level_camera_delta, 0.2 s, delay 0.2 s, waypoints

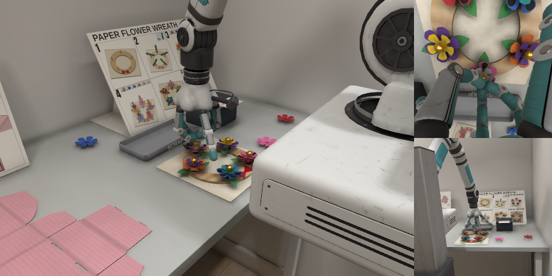R -18 394 780, 0 100 0, -100 0 -5, 1, tips 0 -8 131, 112 -37 130, 7 6 132, -6 6 133, -109 -36 132. Base. Camera 442, 1 45 89, 100 -3 0

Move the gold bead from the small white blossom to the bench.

R500499500500500500523t500488501i501500499m505510501r495510499l497499498 B500500500
